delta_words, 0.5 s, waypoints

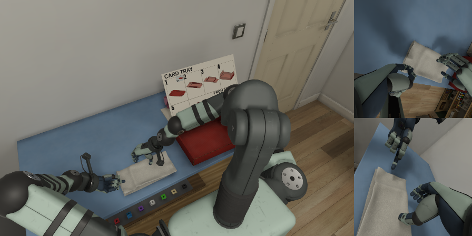R -143 842 577, -4 100 0, -98 -4 19, 48, tips 12 9 104, 17 70 105, 3 70 105, -11 70 102. L -202 806 472, 94 15 30, 19 -97 -13, 0, tips 27 -65 79, 24 -92 102, 5 -33 54, -8 -32 49. Base. Camera 911, 0 71 71, 100 0 0

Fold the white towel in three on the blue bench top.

R right 81 up 14 away 3 cw 26 close 1t500500500i500500500m500500500r500500500 L left 10 up 10 away 4 tipaway 9 cw 17 tipleft 22t500500500i500500499m500500501r500500500 B500500500
